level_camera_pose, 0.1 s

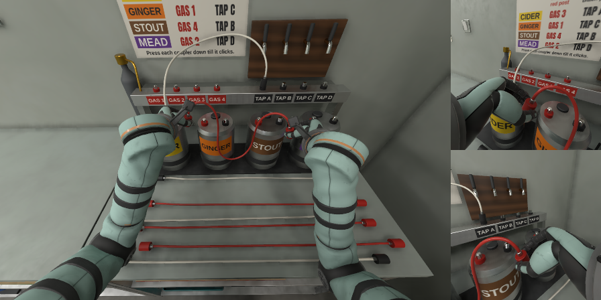R 181 299 371, -40 62 67, 79 -14 60, 16, tips 10 24 104, 15 51 105, 3 53 105. L -111 272 391, 48 62 62, 72 13 -68, 16, tips 12 -25 104, 18 -53 105, 4 -54 105. Base. Head 0 32. Camera 533, -1 71 70, 100 1 0
R545575343460562567579486560016t500500500i500500500m500500500 L472568348548562562572513432016t500500500i500500500m500500500 B500500500 E500500

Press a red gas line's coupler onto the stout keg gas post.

R537570344458556572582490556000t505527490i502479490m500493498 L478561352551555566575510434001t504468484i499522490m500512495
